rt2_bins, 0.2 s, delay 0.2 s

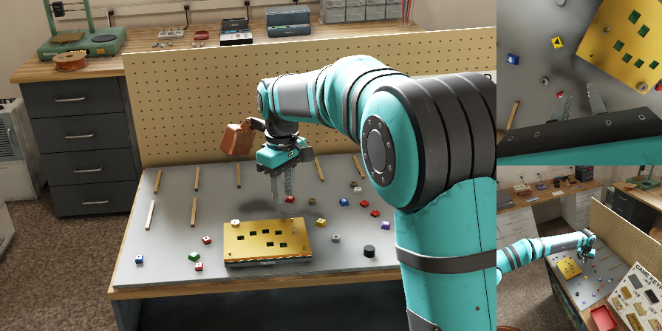R 822 -149 804, 0 1 -100, -35 94 1, 30. Base. Camera -30 287 1412, 81 -34 -49, -42 -91 -6

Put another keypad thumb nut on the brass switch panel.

0 128 122 128 128 128 156 186 128 128 128
